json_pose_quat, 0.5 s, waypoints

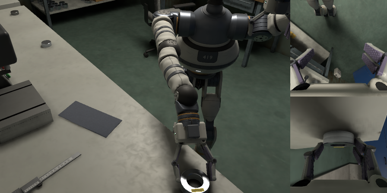R 760 -70 32, 80 17 -58, -20 98 0, 79. L 260 180 234, 0 0 -100, 0 100 0, 120. Camera 1208 -150 642, -79 -10 -61, -13 99 1
{"right": {"position": [0.760, -0.070, 0.032], "rotation": [0.458, -0.091, 0.883, 0.048], "gripper": 0.079}, "left": {"position": [0.260, 0.180, 0.234], "rotation": [0.000, 0.000, 1.000, 0.000], "gripper": 0.120}}

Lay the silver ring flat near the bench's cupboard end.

{"right": {"position": [0.760, -0.070, 0.034], "rotation": [0.460, -0.090, 0.882, 0.048], "gripper": 0.106}, "left": {"position": [0.259, 0.180, 0.234]}}
